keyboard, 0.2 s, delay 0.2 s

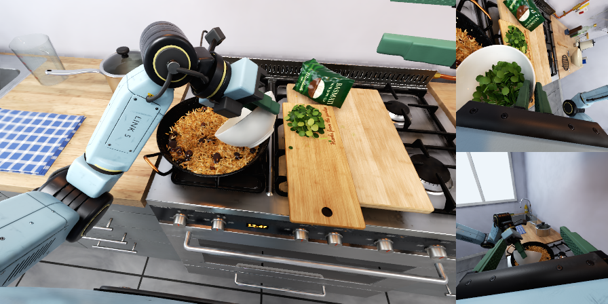R 214 116 314, -89 7 46, 44 -17 88, 110. L 78 284 336, 76 62 20, 62 -62 -47, 12. Camera 509, 0 78 63, 100 0 0

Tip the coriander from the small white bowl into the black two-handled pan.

L> a10 r5 w11 k5 q2 l6 x11
